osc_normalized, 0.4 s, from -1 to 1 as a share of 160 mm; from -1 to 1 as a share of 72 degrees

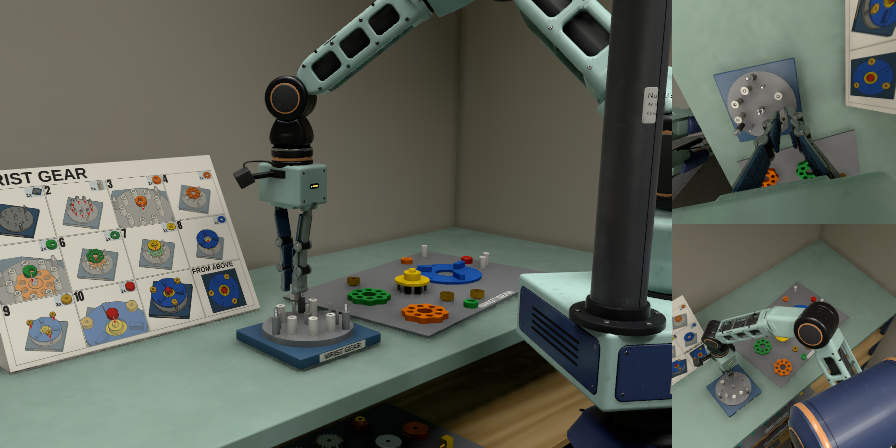R 350 430 92, 0 0 -100, 78 63 0, 13. Base. Camera -691 492 386, 97 -12 -19, -12 -99 0

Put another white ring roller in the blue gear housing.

[0.006, 0.002, -0.049, 0.000, 0.000, 0.000, 0.86, 0.000, 0.000, 0.000]
